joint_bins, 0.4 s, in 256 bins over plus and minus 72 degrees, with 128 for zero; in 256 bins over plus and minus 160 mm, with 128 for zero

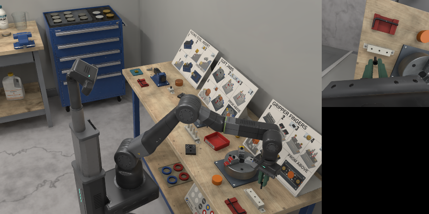R joints 48 48 43 0 89 -57, 445 -525 1033, 0 0 -100, -15 99 0, 12. Torso joints 405. Base. Camera -544 -1204 2168, 46 69 -56, 84 -54 1

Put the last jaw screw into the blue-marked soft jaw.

118 121 133 128 130 57 0 128 128 128 128
